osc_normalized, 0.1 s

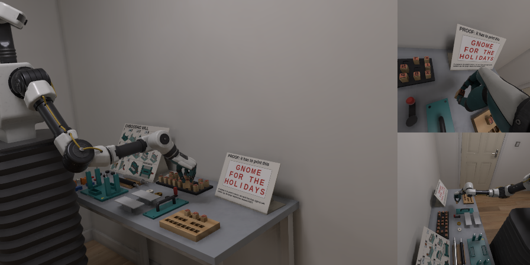R 463 -480 114, 8 19 -98, 77 -63 -6, 5, tips 16 33 124, 16 60 125, 7 45 63, -10 43 56, -22 42 51. Base. Camera -437 -1559 595, 66 72 -20, 72 -68 -8

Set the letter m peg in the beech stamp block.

[-0.072, -0.107, -0.012, 0.002, 0.004, 0.154, 1.00, 0.000, 0.000, 0.000, 0.000, 0.000, 0.000, 0.000, 0.000, 0.000, 0.000, 0.000, 0.000, 0.000, 0.000, 0.000, 0.000, 0.000, 0.000]
